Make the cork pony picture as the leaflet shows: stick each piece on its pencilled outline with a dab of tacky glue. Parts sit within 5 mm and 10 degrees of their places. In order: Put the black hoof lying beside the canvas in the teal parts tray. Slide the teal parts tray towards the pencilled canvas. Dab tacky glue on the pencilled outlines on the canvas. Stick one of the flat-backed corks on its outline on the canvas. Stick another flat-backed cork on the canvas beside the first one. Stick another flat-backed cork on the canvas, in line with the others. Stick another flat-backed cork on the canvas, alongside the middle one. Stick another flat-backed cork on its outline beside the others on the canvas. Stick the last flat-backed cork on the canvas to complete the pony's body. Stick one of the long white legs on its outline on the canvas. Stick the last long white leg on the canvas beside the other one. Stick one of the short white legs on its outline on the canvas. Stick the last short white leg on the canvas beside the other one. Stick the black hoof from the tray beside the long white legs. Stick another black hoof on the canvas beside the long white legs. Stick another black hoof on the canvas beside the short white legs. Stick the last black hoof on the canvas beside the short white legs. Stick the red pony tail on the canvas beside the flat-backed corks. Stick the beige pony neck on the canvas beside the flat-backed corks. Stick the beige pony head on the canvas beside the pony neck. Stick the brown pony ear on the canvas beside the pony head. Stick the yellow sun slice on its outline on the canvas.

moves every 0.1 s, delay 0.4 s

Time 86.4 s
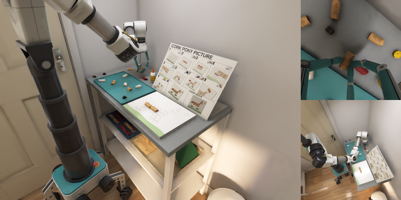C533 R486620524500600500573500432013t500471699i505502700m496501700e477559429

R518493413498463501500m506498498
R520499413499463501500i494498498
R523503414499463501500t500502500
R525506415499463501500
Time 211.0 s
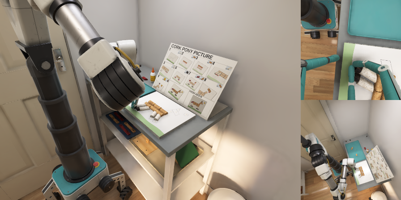C533 R474626428500600499597500525024t500462700i507509702m496505700e480548338

R491494505
hold
hold
hold
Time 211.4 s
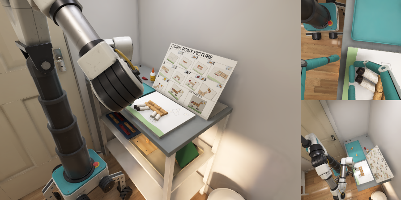C533 R470622429500600500597500525025t500462700i508510703m496505700e479550340

R499498505
R499496512500498500500
R499493523500491500500
R499490534500483500500
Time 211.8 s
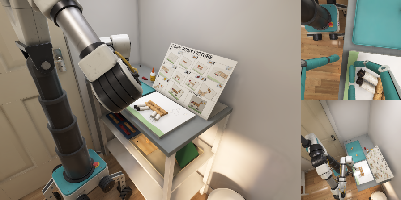C533 R468622430500600499597500525025t500462700i508510703m496505700e479551340

R500488542500469500500
R500487546500457499500
R500487547500446499500
R500487548500440500500
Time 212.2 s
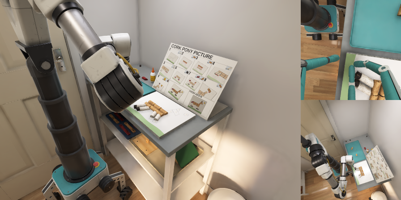C533 R468620435500600500595500532025t500462700i508510703m496505700e480554346

R500487547500437500500
R500488547500436500500
R500490547500436500500
R501492547500436500500
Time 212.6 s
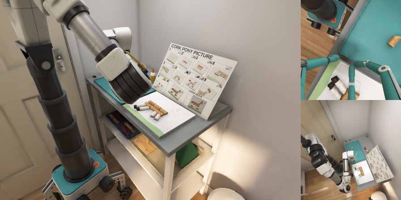C533 R469616450501600500566499575025t500462700i508510703m496505700e486557362

R501494548500435501500
R501495548500435501500
R501496548500435500500
R501498548501436500500
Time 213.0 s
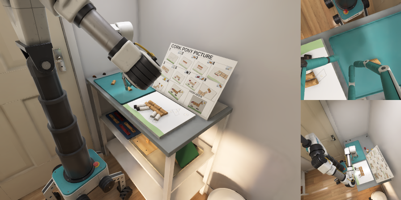C533 R470613465501600500502500600025t500462700i508510703m496505700e494554379

R501500548501436500500
R501501547501438500500
R501502545500443500500
R500502544500451500500
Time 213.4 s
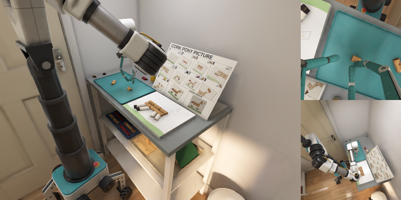C533 R471613480500600500437500577025t500462700i508510703m496505700e499549395

R500502542500462500500
R500502539501473500500
R500502531501484500500
R500501522
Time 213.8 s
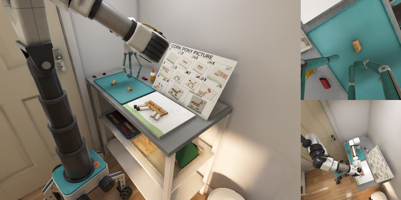C533 R472614495500600500403500524025t500462700i508510703m496505700e500544409

R499500512
hold
hold
hold
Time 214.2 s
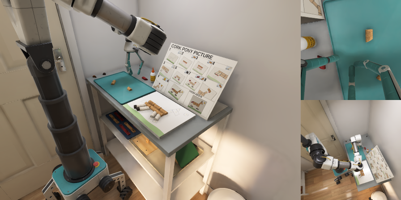C533 R472615506499600500400499501025t500462700i508510703m496505700e499541419

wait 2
R499498500e503500499
Re504502500
Re505506500
Re505510500
Re505513501
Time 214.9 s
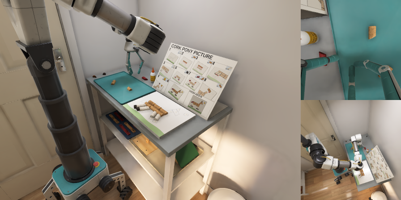C533 R472615508499600501400499500025t500462700i508510703m496505700e499541420

Re506514501
Re506515502
Re506516502
Re506517502
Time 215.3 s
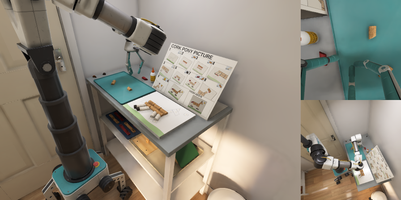C533 R472615508499600501400499500025t500462700i508510703m496505700e500543420

Re506517503
Re505516503
Re505514502
Re504511502
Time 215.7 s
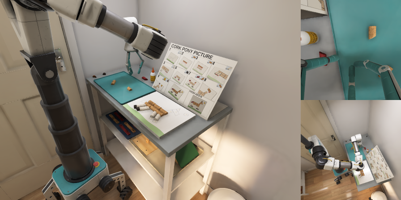C533 R472614508499600501400499500025t500462700i508510703m496505700e502549421

R498500500
Re502507500
hold
hold
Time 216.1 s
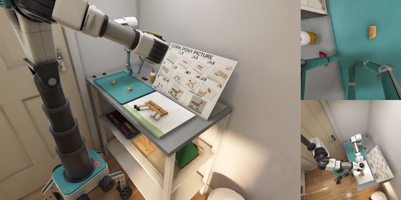C533 R472614508499600501400499500025t500462700i508510703m496505700e503553422

R499499500
hold
hold
R499499504
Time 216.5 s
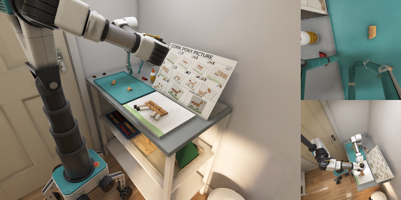C533 R472615508499600501400499500025t500462700i508510703m496505700e503555423

R499498510
R500497522501500500500
R501496534502500500500
R502494549504499500500
R503494561506499500500
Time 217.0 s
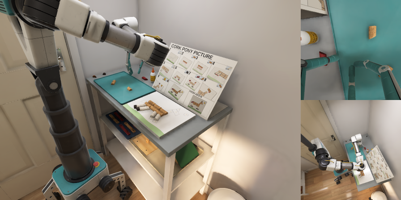C533 R472614508499600501400499500025t500462700i508510703m496505700e504555423

R504496572509500499500
R504499579511500499500
R505504582512500499500
R506507583512500499500
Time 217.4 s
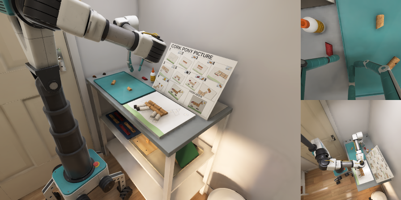C533 R473613522499600504400499499025t500462700i508510703m496505700e500553433

R506513580512500499500
R506517577512500499500
R505519569511500499500
R504519561509500499500
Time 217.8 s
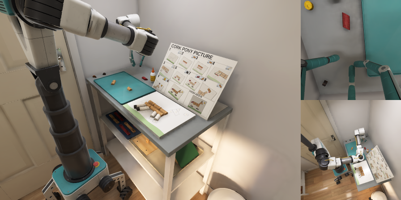C533 R475614545499599513400499499025t500462700i508510703m496505700e493551444

R503519549507500499500
R502518537
R501516522
R500513511
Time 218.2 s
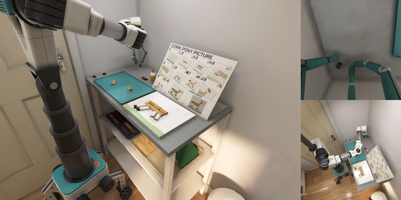C533 R477620572498597524400499499025t500462700i508510703m496505700e477548462

hold
hold
hold
hold
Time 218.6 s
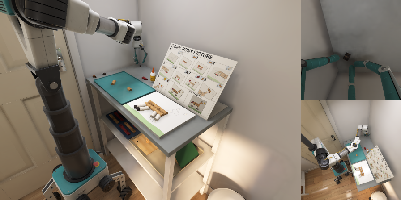C533 R478625582499596528400499499025t500462700i508510703m496505700e464545471

R499499499
hold
hold
hold
hold
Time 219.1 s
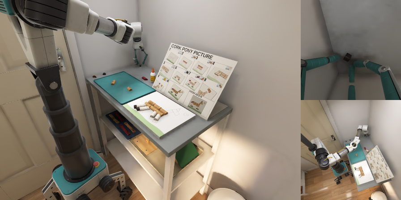C533 R478626582499596528400499499025t500462700i508510703m496505700e464545471

hold
R498498498
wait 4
R499507499t500506500i494491497m502496499
R499514498500499500500
R498517498t500506499
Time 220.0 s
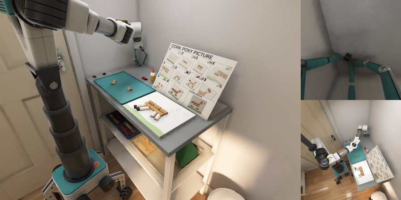C533 R478626582499596528400499499025t500462700i508510703m496505700e464545471

R498513499t500506499
Rt500505500
Rt500504500
R499503498t500504500
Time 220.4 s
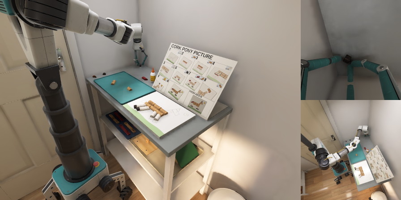C533 R478630582499596528400499498015t500468700i505503701m496500700e462546472

Rt500505500
hold
Rt500501500i497497499m506500498
Rt500504498i492495496m512496495
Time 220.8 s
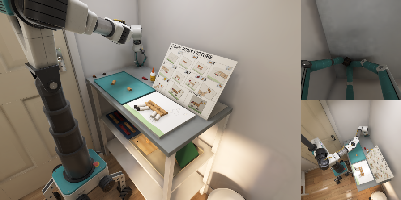C533 R478631582499596528400499498011t500474699i504502700m495500700e460546473

Rt500509497i487492494m517493493
Rt500510497i486492494m517493493
hold
hold
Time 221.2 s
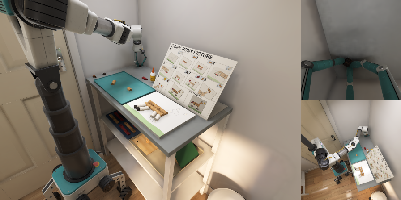C533 R478631582499596528400499498009t500476699i503502699m494500700e460546473

R498499499
R498493499e492493503
R498483499e488486503
R498473499t500507498i488493495m515495494e487479503
R497466498t500505499i490495496m513496495e490476502
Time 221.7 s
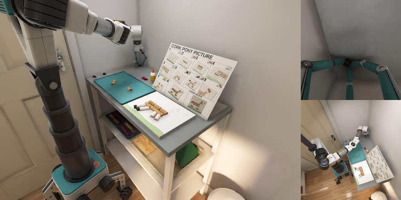C533 R478631582499596528400499498007t500478698i502502699m495500700e460546473

R498466498e492475502
R499469498e492475502
R499472498e491474503
R498474498e490473504
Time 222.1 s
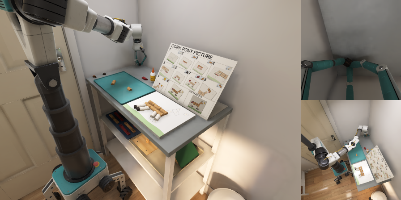C533 R478627582499596528400499498007t500478698i503501699m495500700e458543473

R498472498e490472504
R498474498e488470505
R499479498e485468507
Re486476507
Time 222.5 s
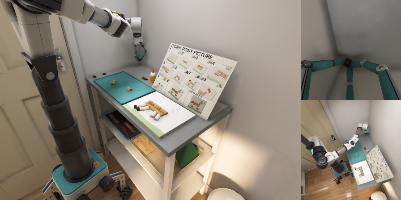C533 R478617582499596528400499498008t500477699i503502699m495500700e456534473

hold
R498497498
hold
hold
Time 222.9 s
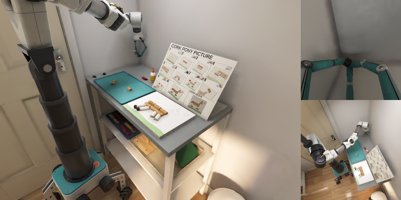C533 R478610582499596528400499498008t500477699i503502699m495500700e454527474

hold
R497498494t500504499i491495496m512496496
R499497486t500503499i493496497m510497496
R502496473t500502500i494497498m509498497
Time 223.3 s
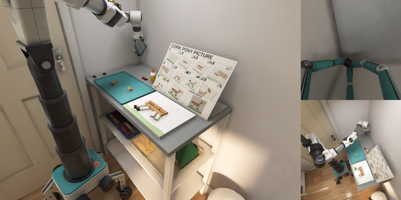C533 R478609582499596528400499498008t500477699i503502699m495500700e452525475

R505494459t500502500m508499497
R508492443499500499500i494497498
R510491429498500498500m508498497
R511489418496500497500
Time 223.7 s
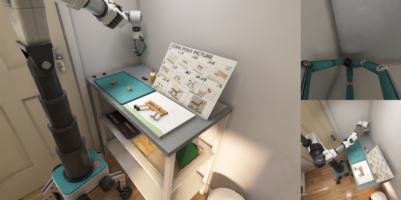C533 R478609580499596528400499498008t500477699i503501699m495500700e457531470

R511490411494500497500
R512492409493502497500e523535435
R512494408492504497500e518530437
R513497409492511498500
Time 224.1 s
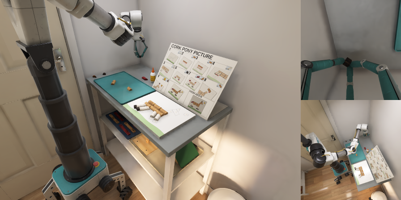C533 R481607563501596527400501498009t500476699i504502700m495500700e469549450

R514499411493520499500
R516502413494530500500i494497498
R517503415495538501500
R516504416496543501500m507499498e484525447
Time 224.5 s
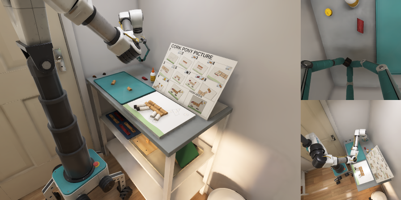C533 R485605534505598521400505501009t500476699i504502700m495500700e476560428

R515504417497546501500
R515504416497547500500e486517444
R515504416498548499500e501505437
R515505416499548498500e509496430
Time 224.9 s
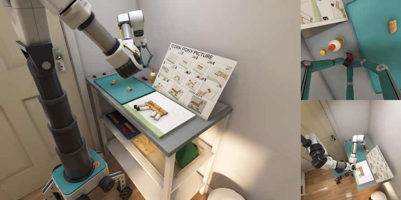C533 R490605509510598515404505526009t500476699i504502700m495500700e476567414

R514507417500547497500e507493428
R512508417500547496500e496494429
R510509416501546495500e492491428
R509510417501546494500e497481423
